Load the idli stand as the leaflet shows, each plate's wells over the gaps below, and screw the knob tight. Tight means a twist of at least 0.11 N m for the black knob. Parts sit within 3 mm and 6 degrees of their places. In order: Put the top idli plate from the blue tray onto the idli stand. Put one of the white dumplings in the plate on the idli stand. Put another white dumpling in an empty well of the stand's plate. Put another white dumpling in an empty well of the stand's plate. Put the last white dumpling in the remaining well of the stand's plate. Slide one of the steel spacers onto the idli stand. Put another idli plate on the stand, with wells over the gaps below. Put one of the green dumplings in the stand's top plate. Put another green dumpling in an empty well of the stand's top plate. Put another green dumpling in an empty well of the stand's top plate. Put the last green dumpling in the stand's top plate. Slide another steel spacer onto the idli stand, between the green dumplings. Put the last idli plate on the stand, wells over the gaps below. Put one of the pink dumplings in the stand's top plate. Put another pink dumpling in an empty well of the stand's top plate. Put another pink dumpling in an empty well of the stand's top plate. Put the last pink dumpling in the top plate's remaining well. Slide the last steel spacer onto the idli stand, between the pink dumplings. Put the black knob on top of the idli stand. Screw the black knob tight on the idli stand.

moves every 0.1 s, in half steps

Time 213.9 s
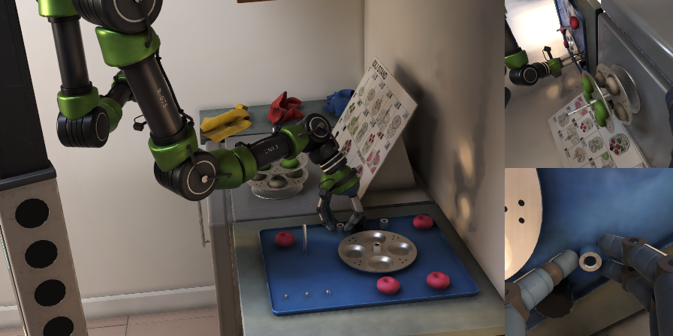C525 R536709610500600500412500548015t500484645i512516647m488515647e456646562 L437682691558535426509587548126t500575645i512426647m488426647e386650639

Rt500505500i500495500m500495500
Rt500505500i500495500m500495500
Rt500499500i500495500m500497500
Rt500502499i500498499m500498499
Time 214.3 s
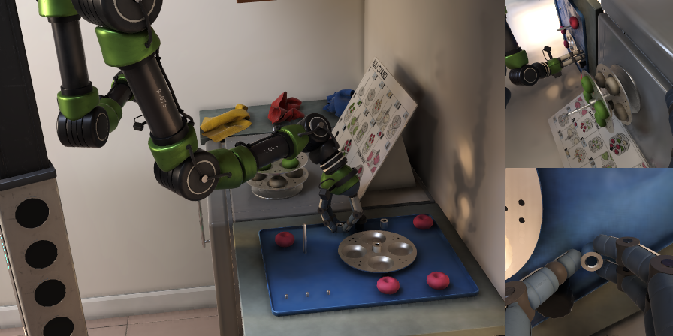C525 R536709610500600500412500548009t500486646i512512647m488512647e456646562 L437682691558535426509587548126t500575645i512426647m488426647e386650639

Rt500505498i500497498m500496498
Rt500507497m500497498
Ri500497499m500496499
Rt500506498i500496499
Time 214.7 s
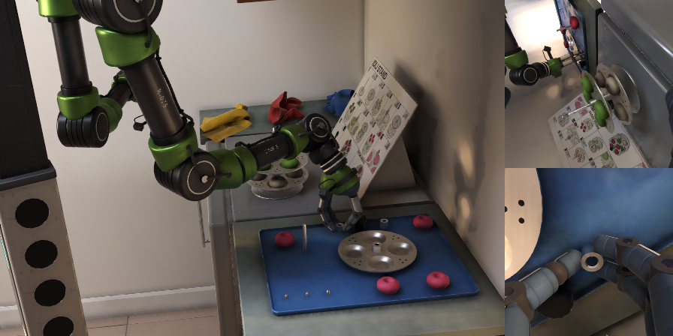C525 R536709610500600500412500548008t500487645i512512647m488512647e456646562 L437682691558535426509587548126t500575645i512426647m488426647e386650639

Rt500505499
Rm500495498
hold
hold
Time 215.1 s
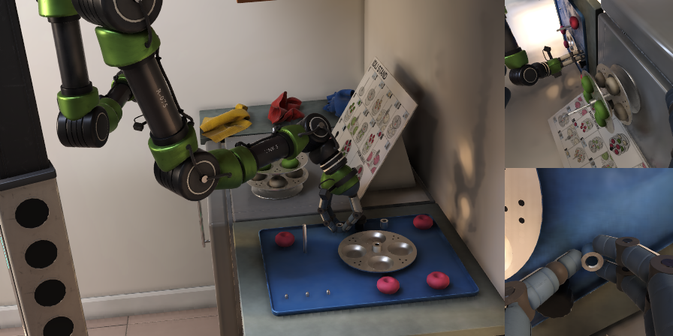C525 R536709610500600500412500548008t500487646i512512647m488512647e456646562 L437682691558535426509587548126t500575645i512426647m488426647e386650639

R499492497
R499482497
R499466497
R499450497
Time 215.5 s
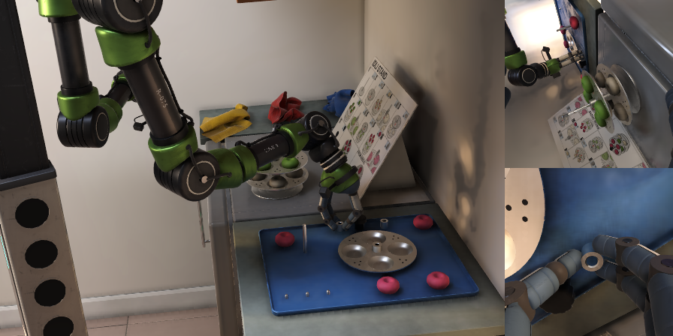C525 R536707610500600500412500548008t500487646i512512647m488512647e455646561 L437682691558535426509587548126t500575645i512426647m488426647e386650639

R496434502500498500500
R492424509
R484422523502494501500
R477422538502494501500
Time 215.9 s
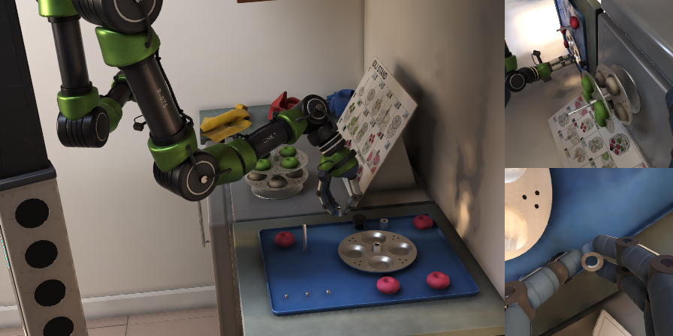C525 R535697611500600500412500547007t500487646i512512647m488512647e455646562 L437682691558535426509587548126t500575645i512426647m488426647e386650639

R469424552502490501500
R464422565501488503500
R457422577501486503500
R452420585501484503500
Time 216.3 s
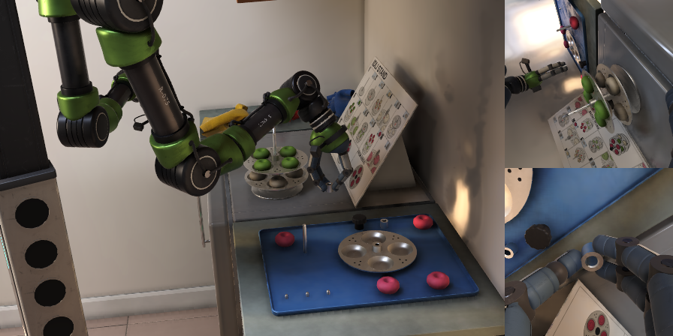C525 R530685620499600500409499542007t500487646i512512647m488512647e456645566 L437682691558535426509587548126t500575645i512426647m488426647e386650639

R448420588501484503500
R447420589502484504500
R444424590502484504500
R443428592502484504500
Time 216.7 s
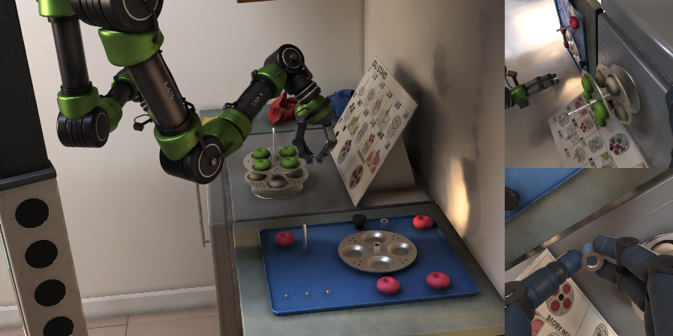C525 R522673634498600501406498534007t500487646i512512647m488512647e458643574 L437682691558535426509587548126t500575645i512426647m488426647e386650639

R442436593502486501500
R445444593502490501500
R446458594502492501500
R449472593
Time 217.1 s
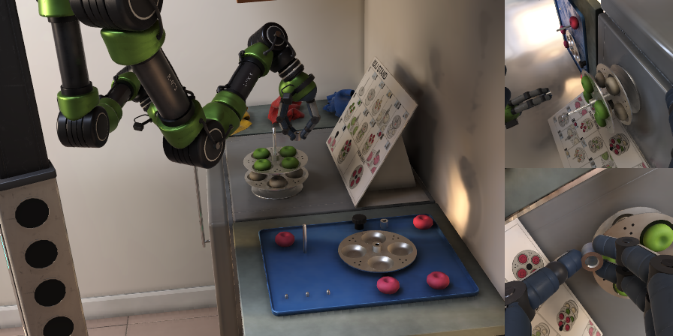C525 R514664649498600501404497528007t500487646i512512647m488512647e458639583 L437682691558535426509587548126t500575645i512426647m488426647e386650639

R451484587
R453492579
R460498567
R465502556
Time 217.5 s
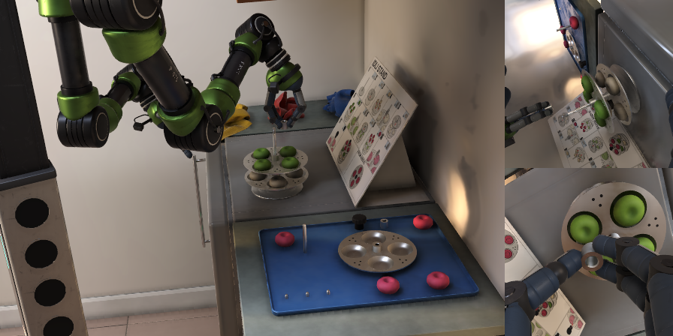C525 R506662663497600501404497527007t500487646i512512647m488512647e458635592 L437682691558535426509587548126t500575645i512426647m488426647e386650639

R471506545
R474510540
R481510533
R482510526
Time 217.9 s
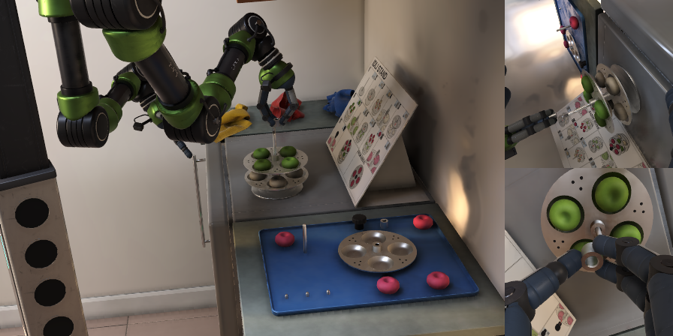C525 R502663670497600501404497527007t500487646i512512647m488512647e457632597 L437682691558535426509587548126t500575645i512426647m488426647e386650639

R488504516
hold
hold
hold
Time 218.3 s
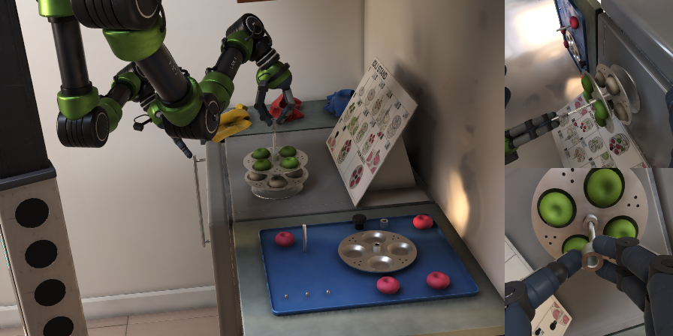C525 R501664672497600502404497527007t500487646i512512647m488512647e456631598 L437682691558535426509587548126t500575645i512426647m488426647e386650639

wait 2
R497502501
R495502504
R495504504
hold
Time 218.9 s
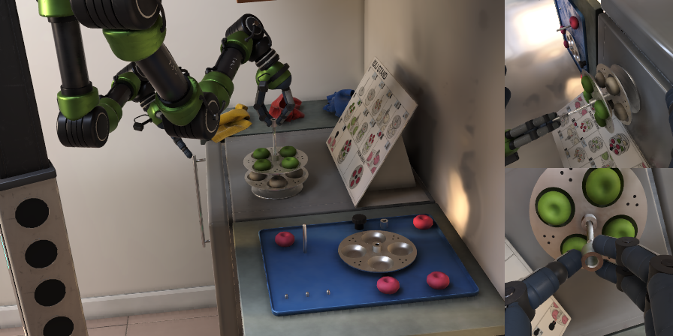C525 R501665673497600502404497527007t500487646i512512647m488512647e456631598 L437682691558535426509587548126t500575645i512426647m488426647e386650639

hold
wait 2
R498500496
R498502496
R499506497
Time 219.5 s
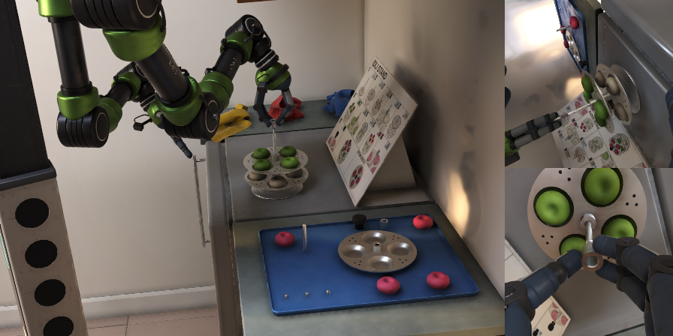C525 R500665673497600502404497527007t500487646i512512647m488512647e456631598 L437682691558535426509587548126t500575645i512426647m488426647e386650639

R499508497
R499510497
R499510497
R499510497
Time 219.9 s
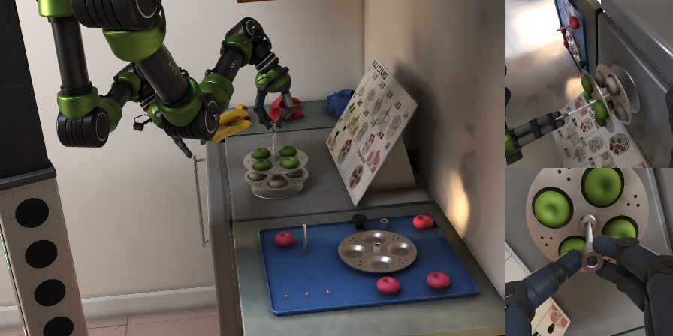C525 R500667673497600502404497527007t500487646i512512647m488512647e456631598 L437682691558535426509587548126t500575645i512426647m488426647e386650639

R499512497
R498512496
R498514496
R498514496
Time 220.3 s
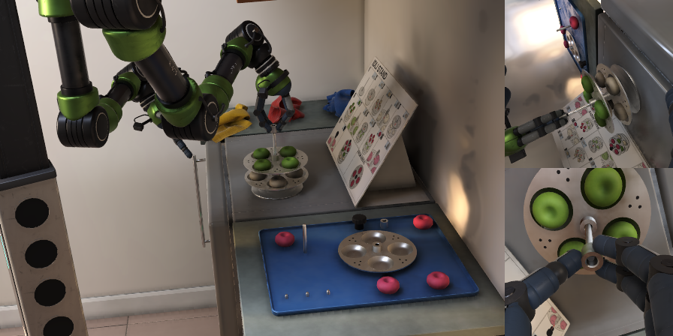C525 R500669673497600502404497527007t500487646i512512647m488512647e456632598 L437682691558535426509587548126t500575645i512426647m488426647e386650639

R498514496
R499514497
R499514497
R500514496
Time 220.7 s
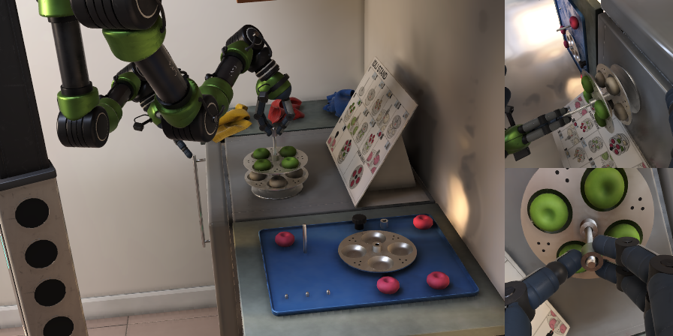C525 R500672673497600502404497527007t500487646i512512647m488512647e456632597 L437682691558535426509587548126t500575645i512426647m488426647e386650639

R500514496
R500514496
R501514498
R501514498
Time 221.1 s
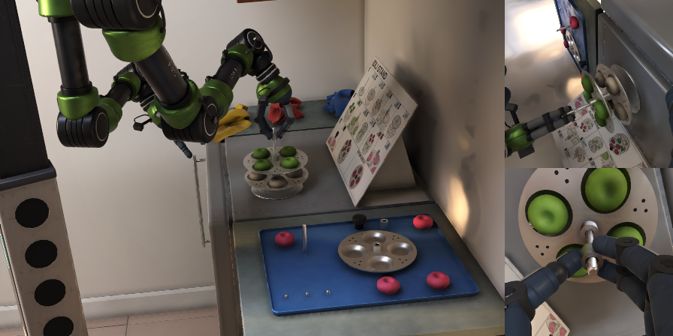C525 R500674673497600501404497527007t500487646i512512647m488512647e456632597 L437682691558535426509587548126t500575645i512426647m488426647e386650639

R499514497
R499514497
R498514496
R498514496
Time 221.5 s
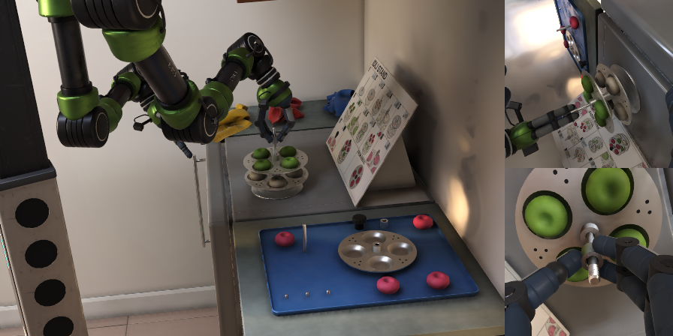C525 R500677673497600502404497527007t500487646i512512647m488512647e456633596 L437682691558535426509587548126t500575645i512426647m488426647e386650639

R498514496
R499514497
R499514497
R499514497
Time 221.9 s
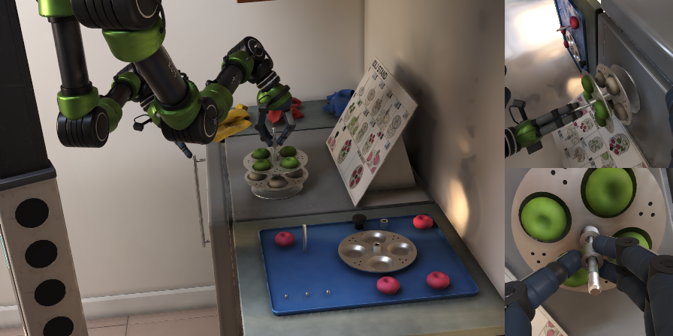C525 R500679673497600502404497526007t500487646i512512647m488512647e455633596 L437682691558535426509587548126t500575645i512426647m488426647e386650639

R499514497
R499516497
R499516497
R497516498
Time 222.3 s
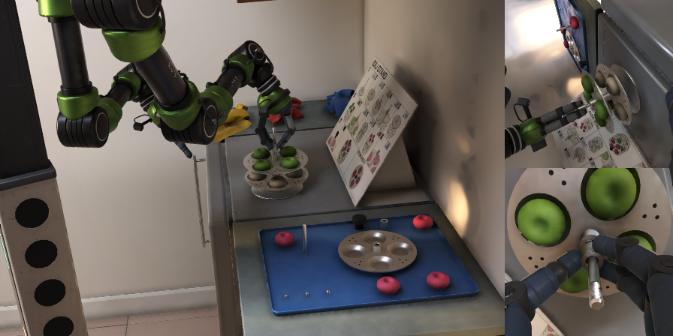C525 R500682673497600502404497527007t500487646i512512647m488512647e455633596 L437682691558535426509587548126t500575645i512426647m488426647e386650639

R497514498
R497514498
R498512496
R499510497
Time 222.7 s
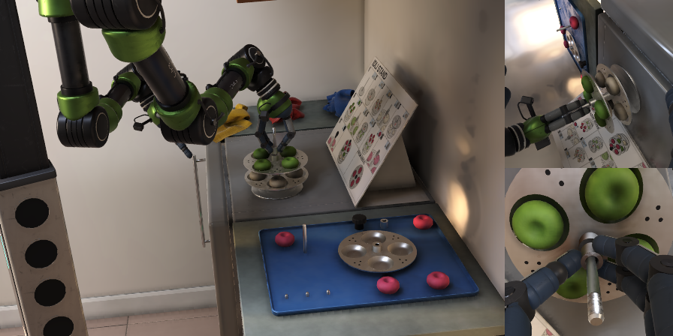C525 R500684673497600502404497527007t500487646i512511647m488512647e455633596 L437682691558535426509587548126t500575645i512426647m488426647e386650639

R499506497
R499506497
hold
R499504497
